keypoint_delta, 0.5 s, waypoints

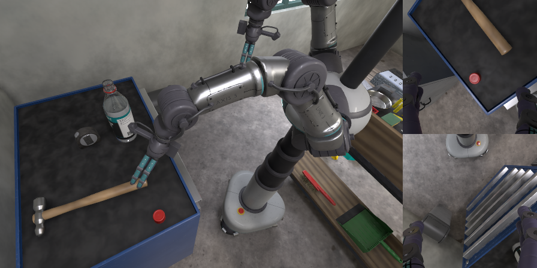R 156 357 554, 0 100 0, -30 0 -95, 83, tips 0 -50 96, 8 49 97, -8 49 97. L -90 421 217, -38 90 -20, 31 32 90, 83, tips 0 50 96, 8 -49 97, -8 -49 97. Camera 637, 5 80 60, 100 -6 0

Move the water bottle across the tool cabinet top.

R500500500 L470619570392438527408418530
